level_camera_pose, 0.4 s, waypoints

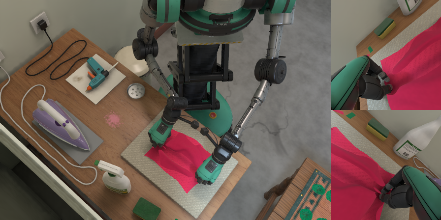R 41 1229 449, 0 100 0, -61 0 -79, 0, tips 15 41 125, 16 54 126, 6 44 74, -10 41 66, -22 39 60. L 202 1228 317, 0 100 -1, 66 1 75, 0, tips 15 -39 125, 15 -61 128, 6 -43 74, -10 -40 66, -22 -39 60. Camera 1260, 4 90 44, 100 -5 0
R510807362500600500439500421000t500500500i500500500m500500500r500500500l500500500 L550807329500600499566501575000t500500500i500500500m500500500r500500500l500500500

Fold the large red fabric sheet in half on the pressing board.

R511808363500600501439501421000t503527487i506470485m500500497r500500497l501501498 L551808330501600501566499575000t500492500i502514496
